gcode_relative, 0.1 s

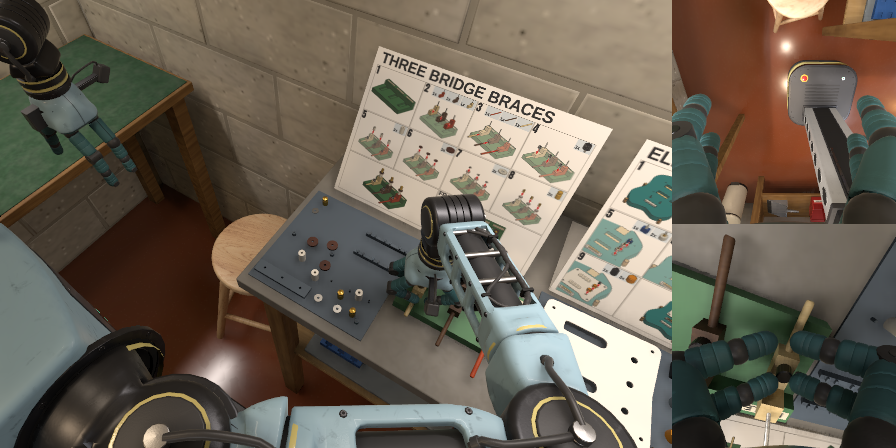R 462 -313 890, 0 0 -100, -36 93 0, 7, tips 19 -12 109, 19 12 109, -19 12 109, -19 -12 109. L 318 250 1047, 0 0 -100, 0 -100 0, 112, tips 19 66 131, 19 -66 131, -19 -66 131, -19 66 131. Base. Camera 93 -344 1553, 51 29 -81, 52 -86 2

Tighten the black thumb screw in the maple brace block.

T1 G91 G1 X0.3 Y-1.2 Z0.1 A0.0 B0.0 C3.9 S0.0
T1 M100 (thumb) 0.0 0.9 0.0
